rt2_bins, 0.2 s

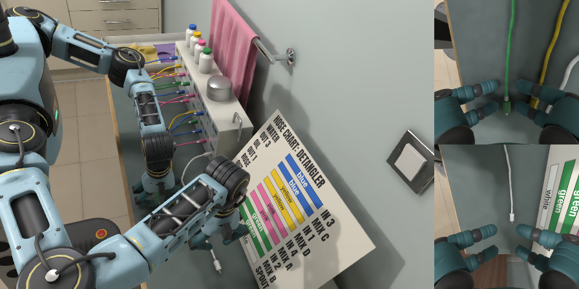R 417 -384 910, 0 0 -100, 100 0 0, 24, tips 19 -20 109, 19 20 109, -19 20 109, -19 -20 109. L 337 -160 798, 0 3 -100, 100 0 0, 23, tips 19 20 109, 19 -19 109, -19 -20 109, -19 20 110. Base. Camera 224 -723 1590, 31 65 -69, 93 -34 10

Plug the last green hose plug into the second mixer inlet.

0 128 128 128 128 128 128 200 128 128 128 128 128 128 128 128 128 128 128 128 128 128 124 128 128 128 203 128 128 128 128 128 128 128 128 128 128 128 128 128 128 128
